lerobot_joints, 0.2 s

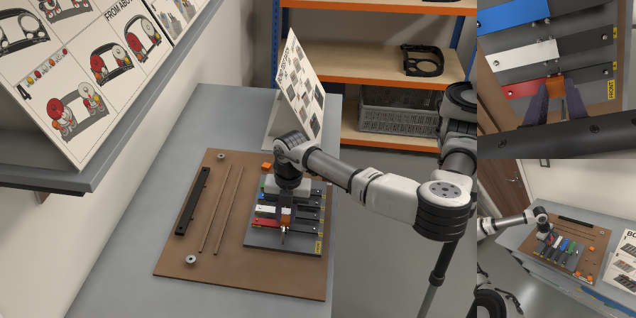R joints -78 98 94 120 85 82 48, 642 130 66, 1 0 -100, -100 0 -1, 24. Torso joints 653. Base. Camera 573 1006 915, 17 -78 -60, -98 -20 -2
{"j1.pos": -77.6, "j2.pos": 98.2, "j3.pos": 93.9, "j4.pos": 119.9, "j5.pos": 85.1, "j6.pos": 82.4, "j7.pos": 48.4, "grip.pos": 22, "t1.pos": 652.8, "forward.pos": 0.0, "left.pos": 0.0, "turn_left.pos": 0.0}

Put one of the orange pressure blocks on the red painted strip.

{"j1.pos": -77.4, "j2.pos": 97.8, "j3.pos": 94.8, "j4.pos": 119.9, "j5.pos": 85.6, "j6.pos": 82.1, "j7.pos": 48.2, "grip.pos": 14, "t1.pos": 652.4, "forward.pos": -0.1, "left.pos": -0.1, "turn_left.pos": 0.0}
